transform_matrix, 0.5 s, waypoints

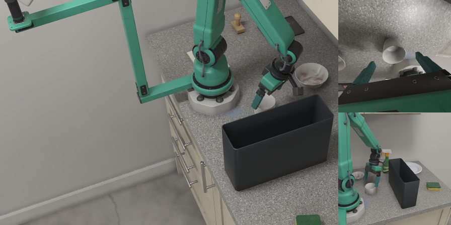R 150 127 93, -25 -21 -94, 46 -89 8, 110. Camera 1284 -429 1385, -67 14 -73, 32 94 -11
matrix: 0.853 0.458 -0.251 0.150 0.413 -0.886 -0.212 0.127 -0.320 0.077 -0.944 0.093; gripper: 0.110

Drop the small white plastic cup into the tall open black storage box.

matrix: 0.853 0.458 -0.250 0.140 0.413 -0.885 -0.214 0.118 -0.320 0.079 -0.944 0.047
